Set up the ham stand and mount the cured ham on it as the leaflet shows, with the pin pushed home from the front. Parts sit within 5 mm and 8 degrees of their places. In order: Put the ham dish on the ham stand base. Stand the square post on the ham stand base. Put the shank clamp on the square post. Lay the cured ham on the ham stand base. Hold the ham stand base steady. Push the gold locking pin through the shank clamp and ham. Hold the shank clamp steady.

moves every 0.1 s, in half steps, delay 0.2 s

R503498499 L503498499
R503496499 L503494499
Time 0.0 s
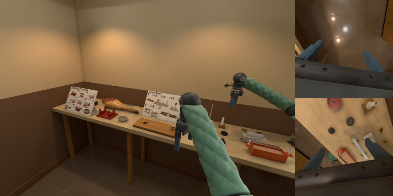C518 R677594505499600500571501570110e790593487 L547602384501600499428500430110e570600272

R501490498e485498501 L503490499e499498515
R501482496e485490501 L501484498e499490515
R503476497e487482502 L501476496e499482515
R503472499e487478502 L503470497e499478515
R503466499e485472501 L503464499e499470515
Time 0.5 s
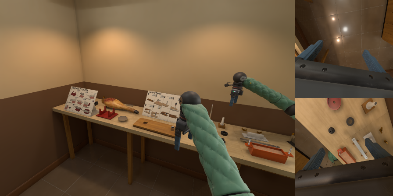C518 R677592505499600500571500570110e790591487 L546601384502600499428500430110e570599272

R501460498e485468501 L503460499e499468516
R501450498e483462501 L503452499e499462516
R503446499e483460501 L503448499e500460519
R503448499e483460501 L503448499e500458519
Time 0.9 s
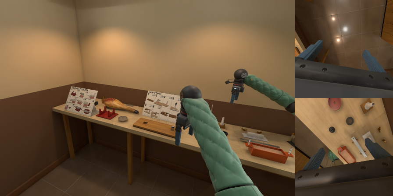C518 R677586505499600500571501570110e790584487 L547594384502600499428500430110e570592272

R503458499e485464501 L503456499e499464516
R501458498e485462501 L503456499e499462516
R503456499e485462501 L503456499e499462516
R503458497e485464501 L503458499e499462515
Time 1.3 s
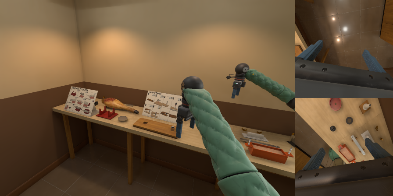C518 R677576505499600500571500570110e790575487 L547584384502600499428500430110e570583273

R503458497e485466501 L503456499e499464516
R501458498e484464503 L503456499e499464516
R501456498e484462503 L503456499e499462516
R503454499e485460501 L501456498e499460515
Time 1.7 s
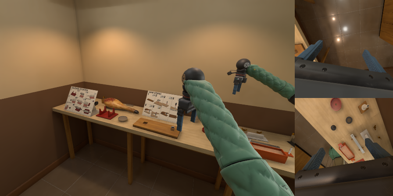C518 R677567505499600500571500570110e790567487 L547575384502600499428500430110e570575273

R503454499e485462501 L501456498e499462515
R503454499e485462501 L503454497e499462516
R503452497e483460501 L503450497e501460517
R503456497e483462501 L503454499e501462517
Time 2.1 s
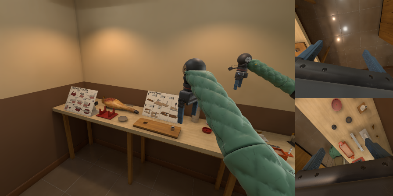C518 R677558505499600500571501570110e790558487 L546566384502600499428500430110e570565273

R503464499e484468503 L503464499e499468516
R501460498e482464502 L503458499e499464516
R501454498e482462502 L503454499e499460516
R503450497e483458501 L503450499e500458519
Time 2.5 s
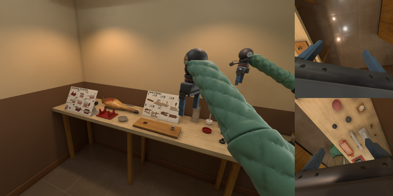C518 R677549505499600500571500570110e790549487 L547558384502600499428500430110e570557272

R503454497e483460501 L503454497e500462519
R503458499e483464501 L503458497e499466516
R503460499e482466502 L503460499e499464516
R503456499e482464502 L503456499e500462519
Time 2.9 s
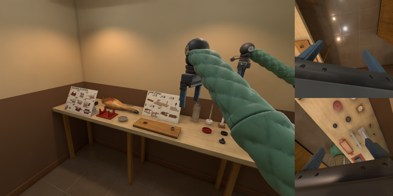C518 R677540505499600500571500570110e790540487 L546548384502600499428500430110e570548272

R503454499e482462502 L503454499e500460519
R503456497e482462502 L503456499e498462518
R503456497e483460501 L503456499e498460518
R501452496e481458500 L503452497e500460519
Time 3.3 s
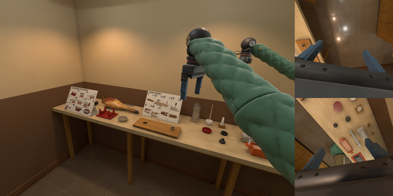C518 R677532505499600500571501570110e790531487 L546540384502600499428500430110e570539272

R501454498e481462500 L503454497e500462519
R503460499e482466502 L503460499e500466519
R503460499e482466502 L503458499e498464518
R503454499e482460502 L503452499e500460519
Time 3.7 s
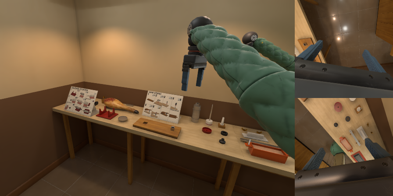C518 R677523505499600500571500570110e790522487 L547531384502600499428500430110e570530272

R503454497e482458502 L503452499e500458519
R503454497e482460502 L503454497e500460519
R503452497e480460502 L503452497e500460519
R503454497e480460502 L503454499e500460519
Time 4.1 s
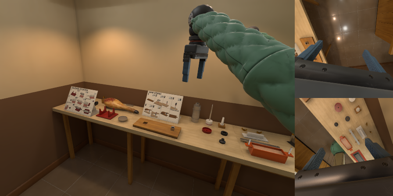C518 R677514505499600500571500570110e790514487 L546522384502600499428500430110e570521272

R503454499e480460502 L503456499e499460521
R503456499e480460502 L503456499e500460519
R501456498e480462502 L503456499e500462519
R503460497e482464502 L503458497e498464518
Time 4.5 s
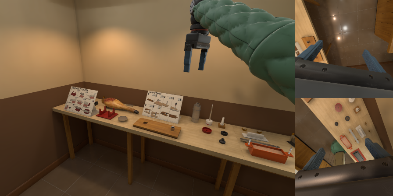C518 R677505505499600500571500570110e791504487 L546513384502600499428500430110e570512272

R503464497e484464503 L503464497e499464516
R503470497e484472503 L503470497e499472516
R503478499e480482502 L503478499e499482521
R503486499e480492502 L503486499e499492521
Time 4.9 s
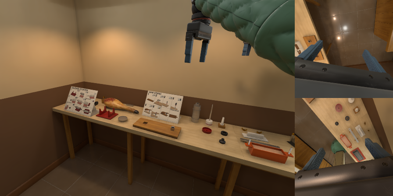C518 R677497505499600500571500570110e791496487 L546505384502600499428500430110e570504272

hold
hold
hold
hold
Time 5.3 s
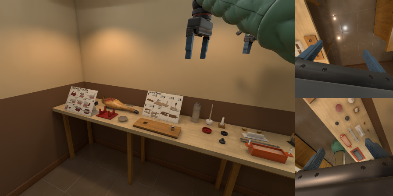C518 R677494505499600500571500570110e791493487 L546502384502600499428500430110e570501272

R503494497
R503486497e478494501 L503486497e499494521
R503472497e478478501 L503470499e499478521
R503454497e478462501 L504454499e499462523
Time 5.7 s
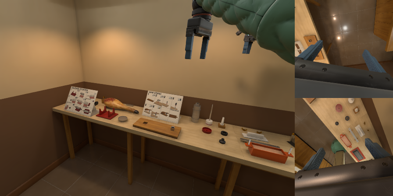C518 R677494505499600500571500570110e791493487 L546502384502600499428500430110e570501271

R503444497e478454501 L505444498e500454523
R503438497e475452500 L503438497e500450523
R503444497e477454500 L503444497e500454523
R503452499e478458501 L503452499e499458523
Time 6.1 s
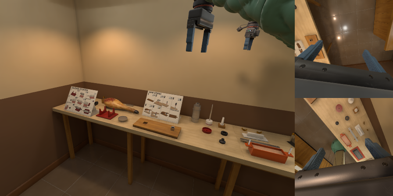C518 R677486505499600500571500570110e791485487 L546494384502600499428500430110e570493272

R503460499e480460502 L503460499e499460521
R501472498e482468502 L503470499e498468518
hold
hold
